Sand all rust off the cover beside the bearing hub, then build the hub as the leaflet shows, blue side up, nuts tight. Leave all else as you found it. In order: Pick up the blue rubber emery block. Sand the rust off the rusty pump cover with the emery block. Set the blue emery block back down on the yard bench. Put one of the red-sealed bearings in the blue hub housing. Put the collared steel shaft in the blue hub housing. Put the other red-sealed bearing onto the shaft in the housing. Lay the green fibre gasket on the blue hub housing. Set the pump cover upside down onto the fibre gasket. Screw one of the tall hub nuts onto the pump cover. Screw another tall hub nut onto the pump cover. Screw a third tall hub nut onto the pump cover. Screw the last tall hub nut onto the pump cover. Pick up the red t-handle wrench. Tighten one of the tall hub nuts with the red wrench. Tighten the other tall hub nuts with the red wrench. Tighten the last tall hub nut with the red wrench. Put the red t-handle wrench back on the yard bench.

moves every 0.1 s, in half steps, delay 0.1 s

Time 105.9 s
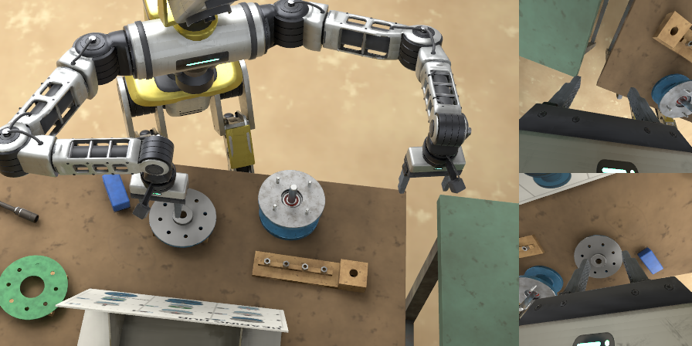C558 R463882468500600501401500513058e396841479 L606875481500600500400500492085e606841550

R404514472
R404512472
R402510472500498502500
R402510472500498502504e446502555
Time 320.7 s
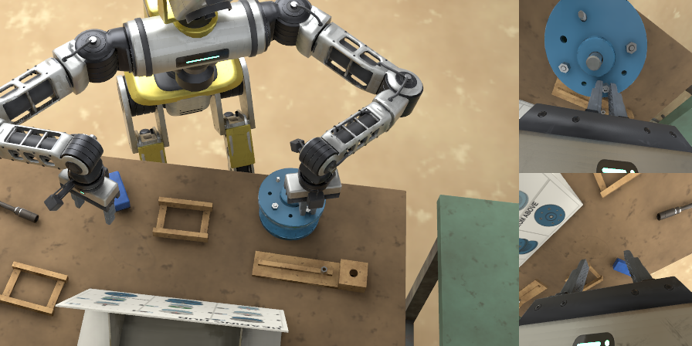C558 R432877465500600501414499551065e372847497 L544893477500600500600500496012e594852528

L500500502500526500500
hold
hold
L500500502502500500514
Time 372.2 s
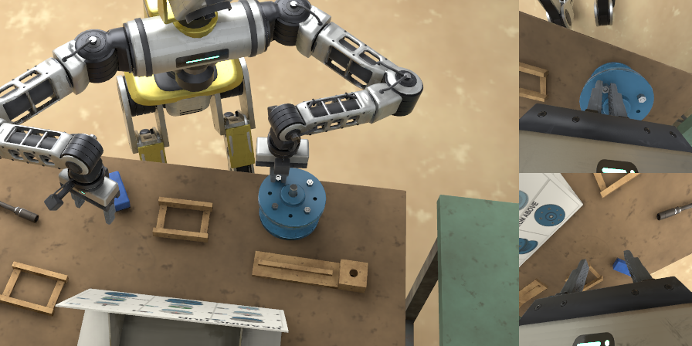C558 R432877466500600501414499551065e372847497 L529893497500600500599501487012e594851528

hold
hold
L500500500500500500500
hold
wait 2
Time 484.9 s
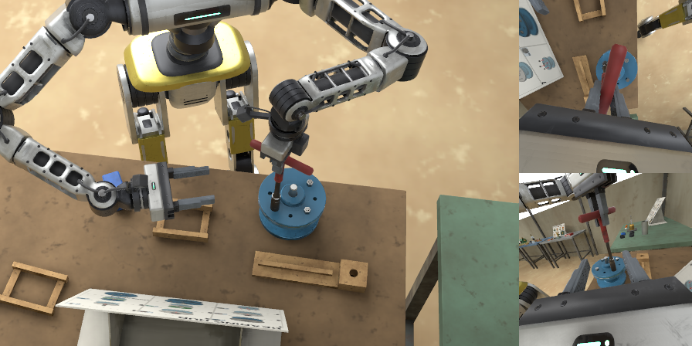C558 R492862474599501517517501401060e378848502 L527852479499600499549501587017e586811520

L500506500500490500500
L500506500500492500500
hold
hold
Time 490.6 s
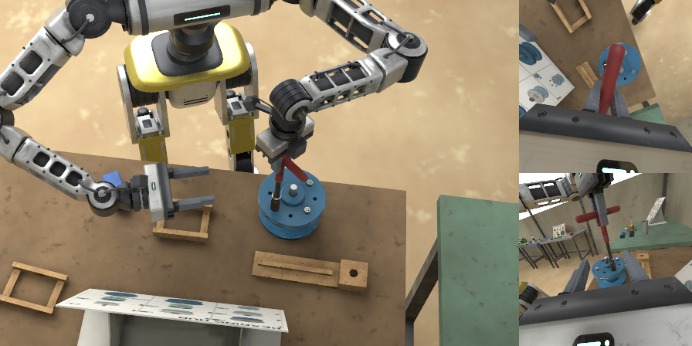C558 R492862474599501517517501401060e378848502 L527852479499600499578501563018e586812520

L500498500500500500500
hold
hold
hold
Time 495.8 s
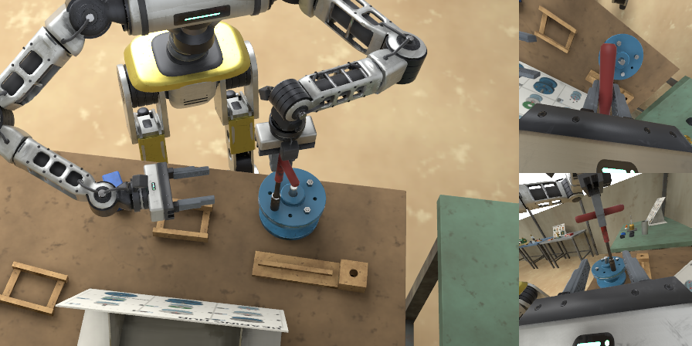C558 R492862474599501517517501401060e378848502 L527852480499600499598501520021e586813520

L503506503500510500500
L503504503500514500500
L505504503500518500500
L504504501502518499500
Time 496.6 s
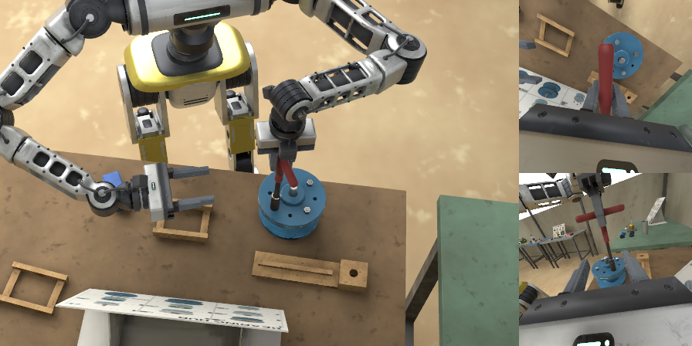C558 R492862474599501517517501401060e378848502 L527852479499600499599501510022e586813520

hold
L503504503500510498500
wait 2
L503506503500514498500
L504506501500518498500
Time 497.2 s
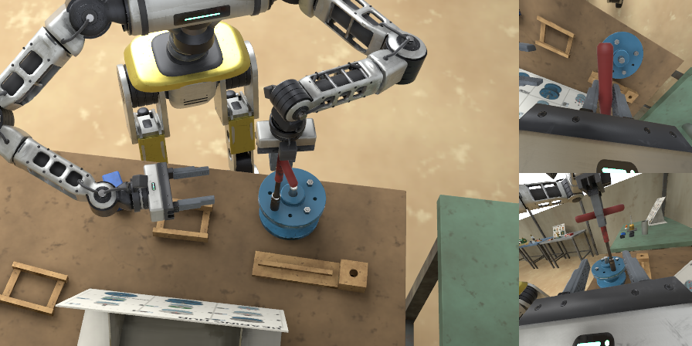C558 R492862474599501517517501401060e378848502 L527852480499600499600501509022e586813520

L505504503500520500500
L505504503500520500500
L503504503500518498500
L504504501500518498500
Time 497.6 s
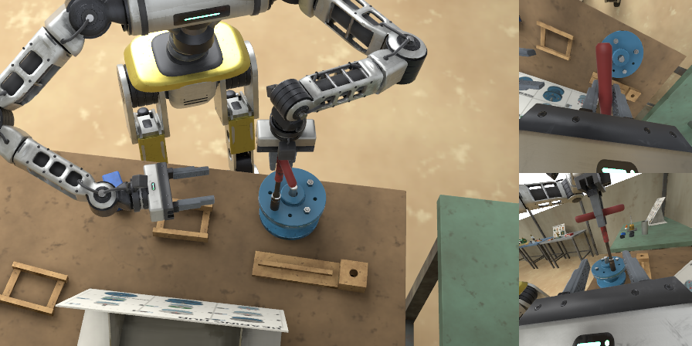C558 R492862474599501517517501401060e378848502 L527852480499600499600501502023e586814520

hold
hold
hold
L506504501500512500500
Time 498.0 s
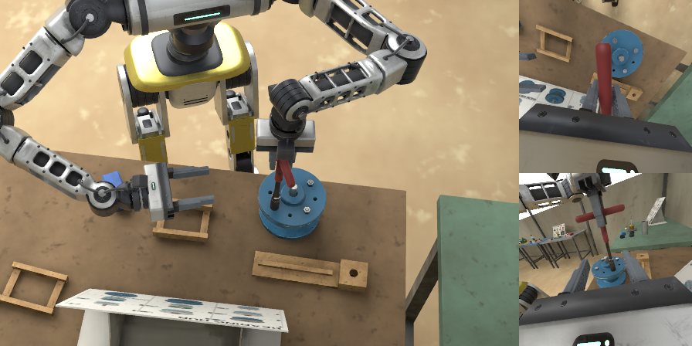C558 R492862474599501517517501401060e378848502 L527852480499600499600501499023e586814520

L506506501500516500500
L504504501500518498500
L504504499500518498500
L504504499500520498500
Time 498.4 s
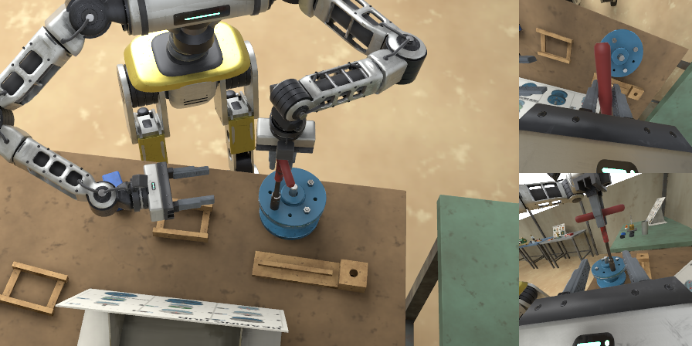C558 R492862474599501517517501401060e378848502 L527852480499600499600501494023e586814520

L506506499500520500500
L506506499500518500500
hold
hold
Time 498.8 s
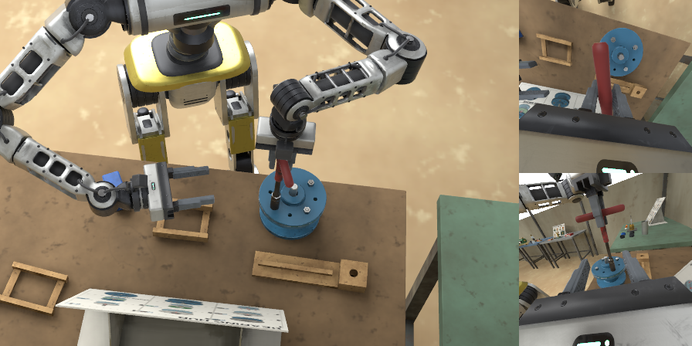C558 R492862474599501517517501401060e378848502 L527852480498600499599501489024e586814520

hold
L504504499500512498500
L504504499500516498500
L504504499500518498500
L504504499500520498500
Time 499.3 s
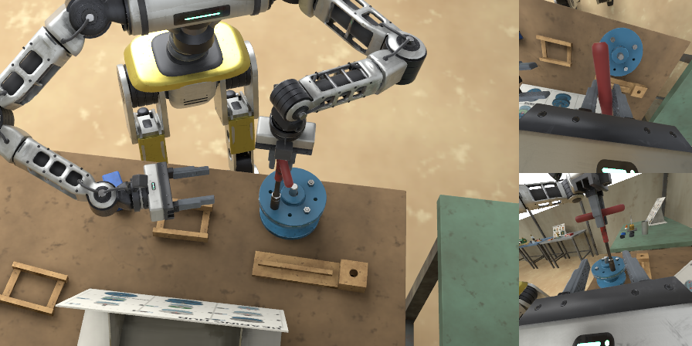C558 R492862474599501517517501401060e378848502 L527852480499600499599501486024e586814520

L506504501498520500500
L506504499498520500500
hold
hold
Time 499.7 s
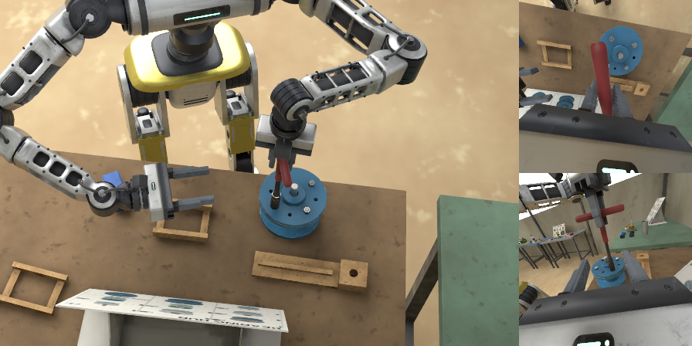C558 R492862474599501517517501401060e378848502 L527852480498600499598501479025e586814520

L504504499
L503504497500514498500
L503504497500518498500
L505504497500518500500
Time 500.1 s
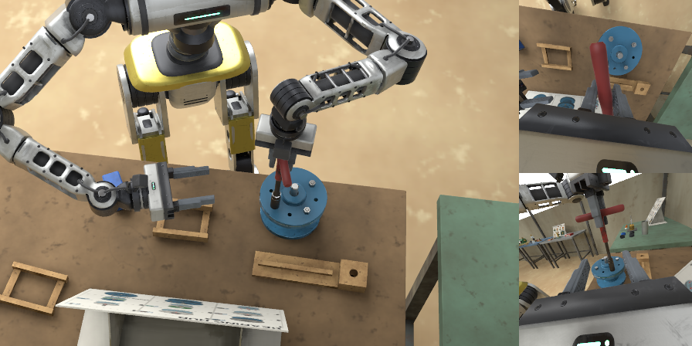C558 R492862474599501517517501401060e378848502 L527852480499600499597501476025e586814520

L505504495500518500500
L502504499498520500500
L502504499498518500500
L505504495500516500500
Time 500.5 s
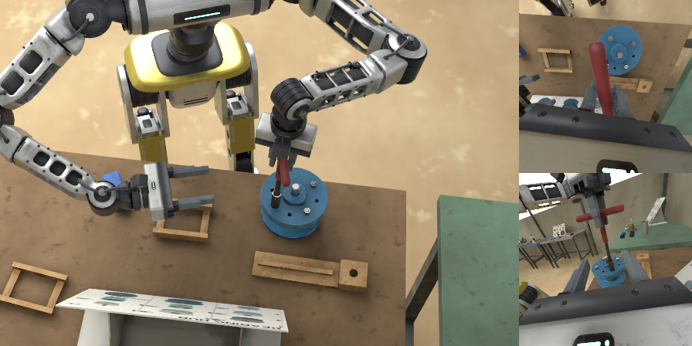C558 R492862474599501517517501401060e378848502 L527852481499600499595501470026e586814520

hold
hold
hold
R506506501499502506500
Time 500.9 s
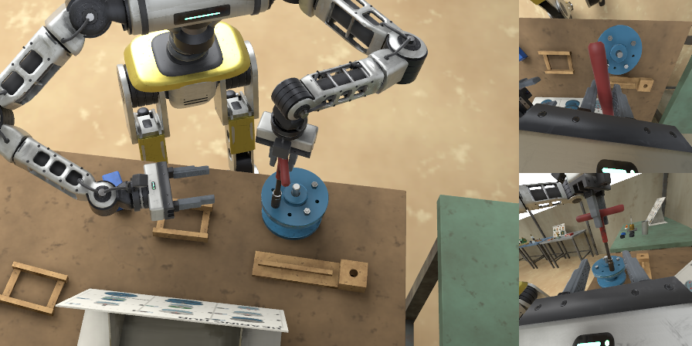C558 R492862474599501517517501401060e378848502 L527852481499600499595501468026e586814520

R511510505500502510500 L503504497
R518514509499504514500
R522520512498506518493 L504504499
R523524514497506522500 L504504501
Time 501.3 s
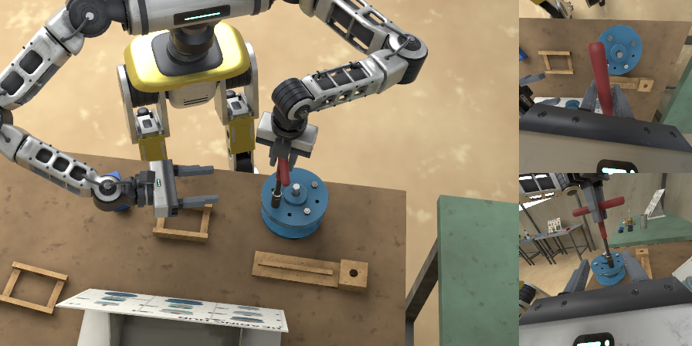C558 R495865476598511514514501401053e378845500 L527852481499600499595501468026e587814520

R525526516498506524493 L503504503
R527526517498508524500 L503504503
R528524519498508524493 L505504505
R530526520497506522500
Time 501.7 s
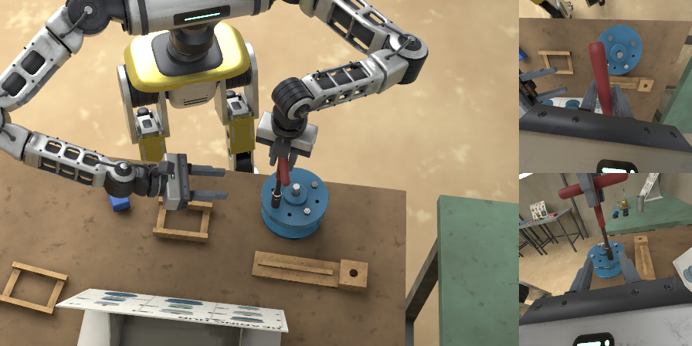C558 R500870479596526509509501400039e380840496 L527852481499600499595501467026e587814520

R532528520497506520493 L505502505
R536534523500506518500
R539538524500506518493
R540540522500506518500
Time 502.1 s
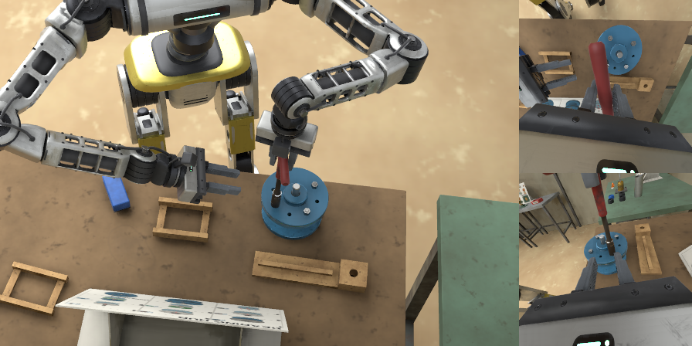C558 R507876484592539504504501400025e389827484 L527852481499600499594501467026e587814521

R538540520500506518493
R540540520500506518500
R542538523500506518493e619452476
R536534521498506516500
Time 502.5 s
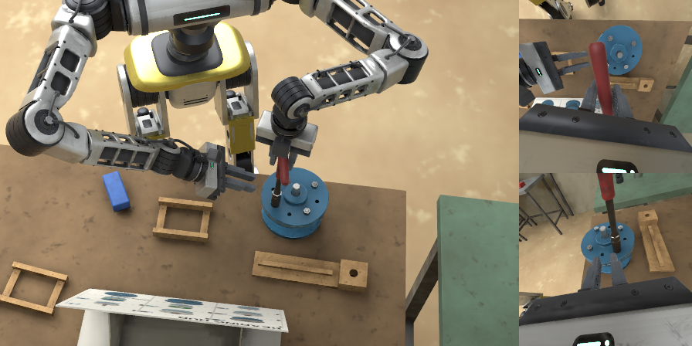C558 R516884488587550500500501400011e411813473 L527852481499600499594501467026e587814521

R531526518499506512496
R525520514500504510500
R520514511500502508500
R511508507
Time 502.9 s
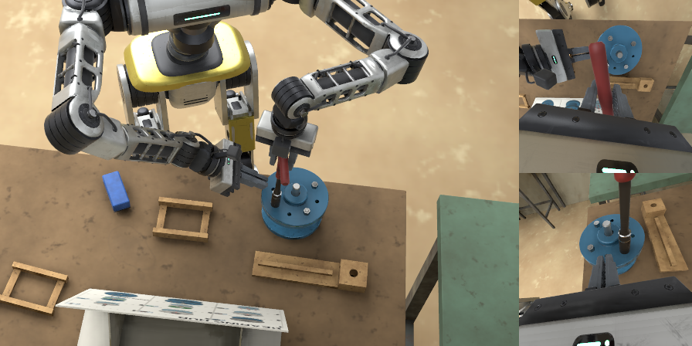C558 R522890492582557497496500400003e430808471 L527852481499600499594501467026e587814521

hold
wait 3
R504500501
R504502499
hold
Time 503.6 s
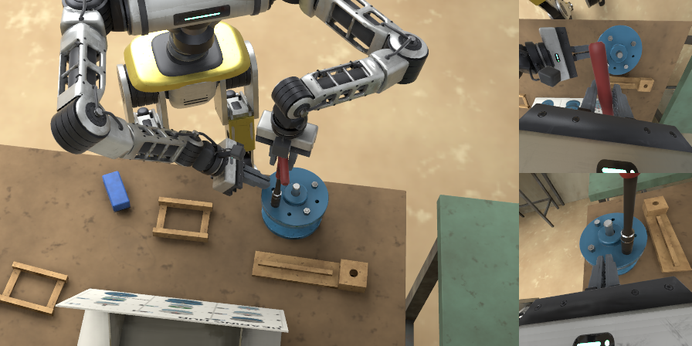C558 R523890492581558497496500400003e433807471 L527852481499600499594501467026e587814521

R502504499
R504504499
R504506499
R504506499
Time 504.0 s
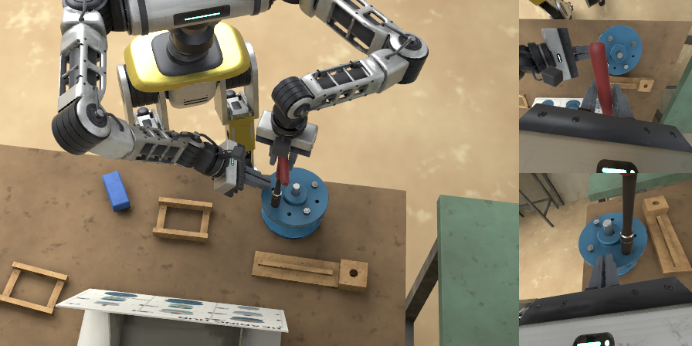C558 R524891492581558497496501400003e433808471 L527852481499600499594501467026e587814521

R502506499
R502506499e494510499
R500506500
R500506500e490518500
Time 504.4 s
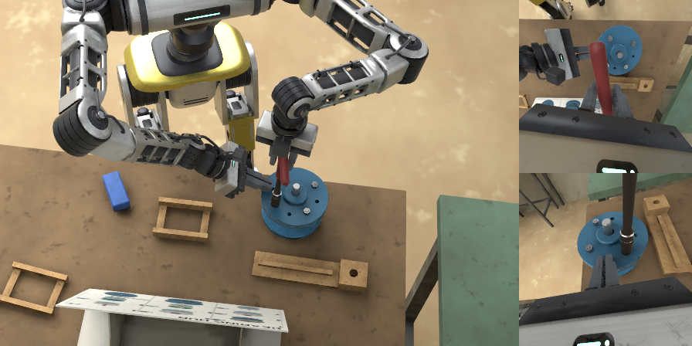C558 R524892492581558497496500400003e433810471 L527852481499600499594501467024e587814521

R500506500
R500508500
R500510500
hold
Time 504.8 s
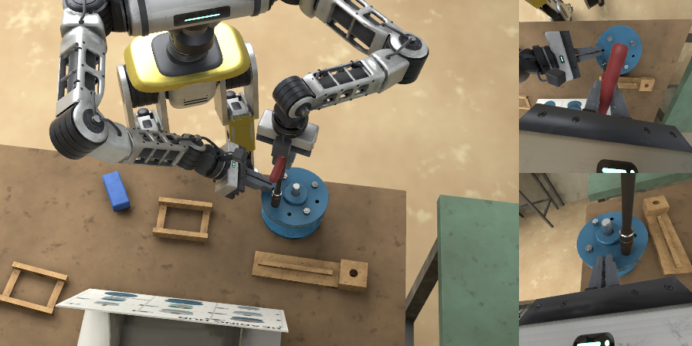C558 R525892492582557497496500400003e431812471 L528852482498600499594502465017e587815521

R498512501
hold
hold
hold
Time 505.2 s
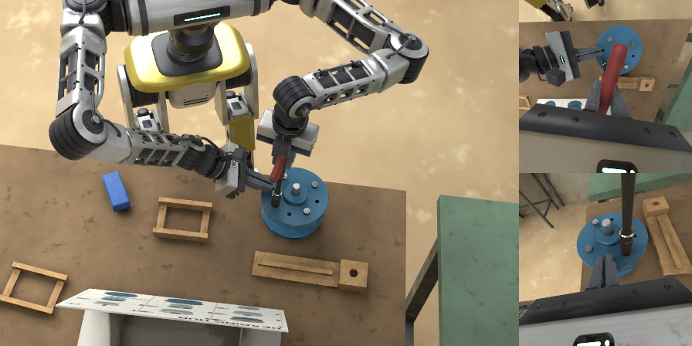C558 R525892492582557497496500400003e431813471 L528852482498600499593502464017e587815521

hold
hold
R498514501
R498516501
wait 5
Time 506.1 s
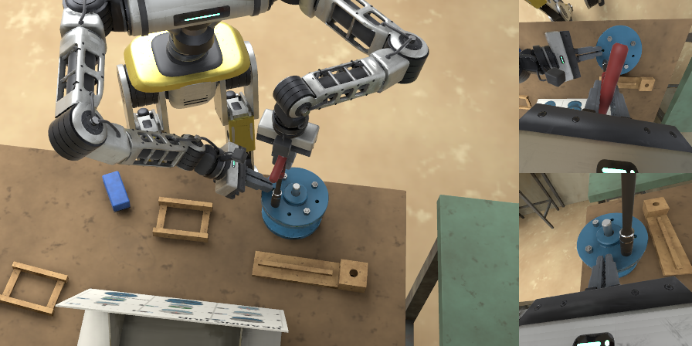C558 R525892492582557497496500400003e431813471 L528852482498600499593502464017e587815521

L500504500501502496500
L500504500501506496500
L502504500500510498500
L502502500500510498500
L502502500500510498500
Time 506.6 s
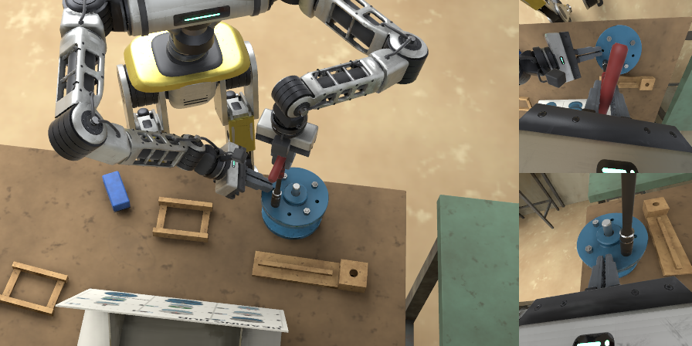C558 R525892492582556497496500400003e431813471 L528852482498600499592501461017e587815521

hold
hold
hold
L502504500500506498500
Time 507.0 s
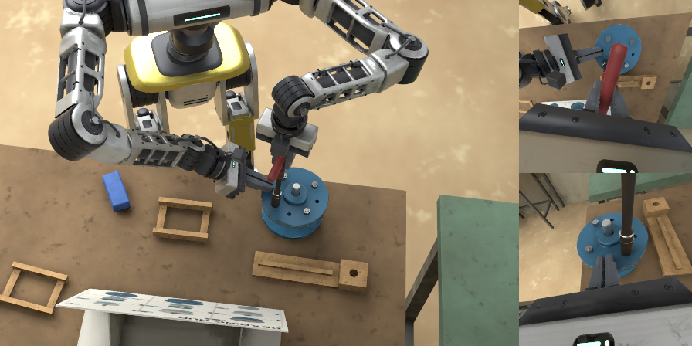C558 R525892492582556497496500400003e431813471 L527852482499600499591501459017e587815521

L502504500500510498500
L502504500500512498500
L502504500500512498500
hold
